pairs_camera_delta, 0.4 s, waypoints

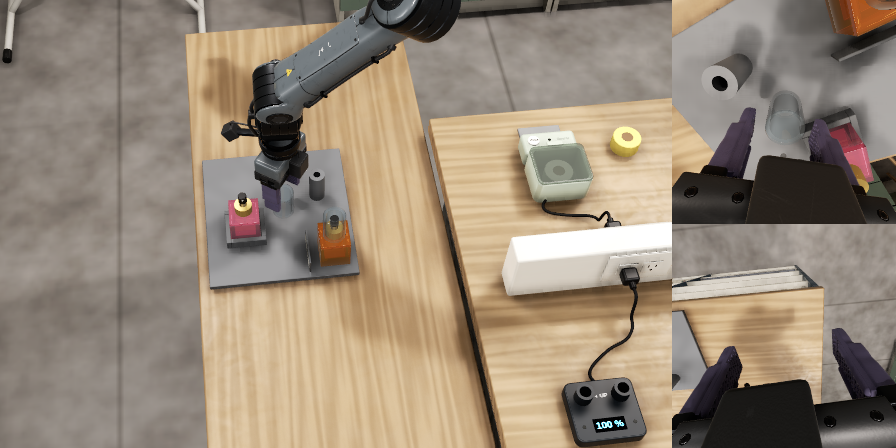R -297 -464 1797, -1 57 82, -21 -80 56, 94. L -95 -59 1752, -1 57 82, -47 73 -50, 57. Base. Camera 1474, 1 -57 -82

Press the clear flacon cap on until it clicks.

R: position x=+0 y=+0 z=+0 | L: position x=-1 y=+9 z=+12 rotation rx=-0.1 ry=-0.1 rz=+0.0 | base forward=+0 left=+0 turn_left=+0.0
